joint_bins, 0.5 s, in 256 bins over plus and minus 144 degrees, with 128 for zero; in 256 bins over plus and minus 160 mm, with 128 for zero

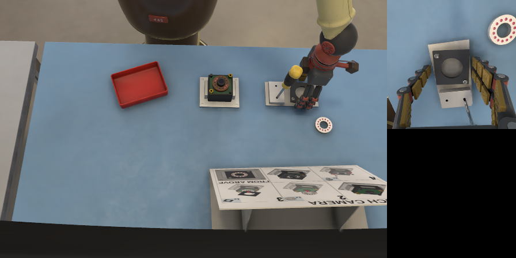R joints -53 30 40 77 0 32 141, 393 475 28, -1 -1 -100, 100 3 -1, 83. Torso joints 327. Base. Camera 934 202 1029, -35 -3 -94, -13 99 1

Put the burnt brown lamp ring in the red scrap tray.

124 117 132 139 127 124 131 121 128 128 128 128
